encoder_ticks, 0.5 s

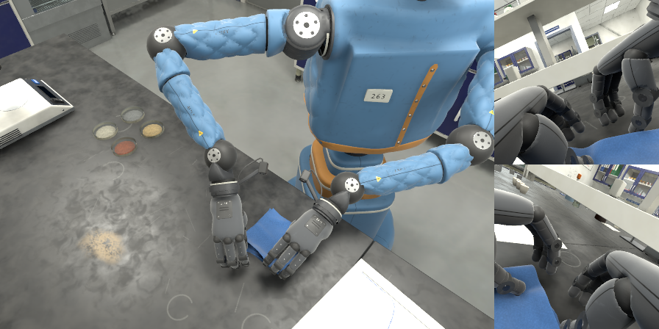R joints 58 91 -76 120 24 -27 81, 503 -416 23, 26 19 -95, 96 -12 24, 30, tips 17 24 124, 26 70 125, 6 70 125, -15 71 121. L joints 69 -21 -89 58 -4 -34 88, 523 -345 29, 24 -55 -80, -73 44 -52, 30, tips 17 -24 123, 26 -70 124, 6 -70 124, -15 -70 121. Torso joints 263. Camera 870 -415 738, -66 2 -75, 4 100 -1
2710,3085,1188,3417,2323,1743,2971,30,17,24,124,26,70,125,6,70,125,-15,71,121,2836,1808,1031,2707,2008,1660,3052,30,17,-24,123,26,-70,124,6,-70,124,-15,-70,121,263

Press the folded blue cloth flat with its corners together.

2706,3079,1185,3411,2312,1744,2979,31,16,22,123,26,70,125,6,70,125,-15,70,121,2831,1806,1031,2697,2003,1667,3053,32,16,-21,124,25,-70,124,6,-69,124,-15,-70,121,262
